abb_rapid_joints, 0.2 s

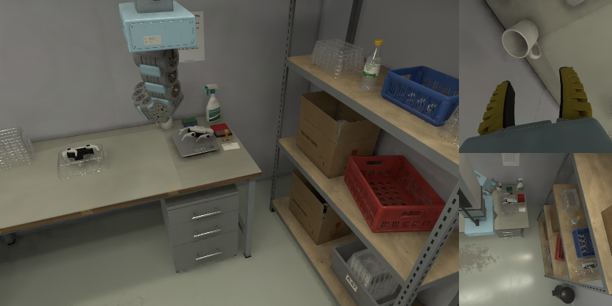R joints 43 7 -37 20 -51 -30 -108, 737 -40 203, 42 13 -90, -89 27 -38, 74. Torso joints 360. Base. Camera -1091 128 1043, 78 -27 -56, -33 -94 0
MoveAbsJ [43.2,6.5,-36.6,20.4,-50.6,-30.0,-107.6], vmax, fine, tool0;
g_MoveTo 73.9;
Set_torso [359.6];
Set_base [0.0,0.0,0.0];

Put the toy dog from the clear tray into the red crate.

MoveAbsJ [40.5,6.1,-36.7,20.3,-47.3,-30.3,-106.4], vmax, fine, tool0;
g_MoveTo 73.4;
